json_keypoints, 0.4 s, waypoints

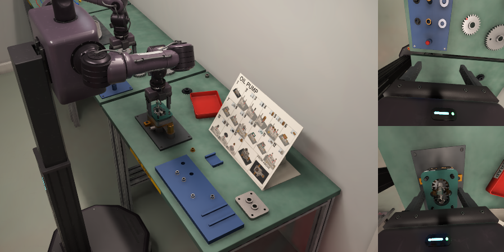R 394 26 72, 0 0 -100, 100 1 0, 83. L 371 355 171, 0 0 -100, 100 1 0, 98. Base. Camera -247 -1406 1256, 37 68 -63, 87 -49 0
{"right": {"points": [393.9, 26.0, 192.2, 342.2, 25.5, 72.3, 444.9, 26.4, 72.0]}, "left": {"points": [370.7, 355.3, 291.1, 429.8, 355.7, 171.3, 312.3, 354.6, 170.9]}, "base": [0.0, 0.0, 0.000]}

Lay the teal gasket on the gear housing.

{"right": {"points": [392.5, 24.4, 181.8, 346.8, 25.0, 61.4, 440.0, 25.8, 62.1]}, "left": {"points": [371.1, 354.5, 291.3, 429.9, 354.2, 171.3, 312.4, 354.8, 171.3]}, "base": [0.1, 0.2, 0.001]}
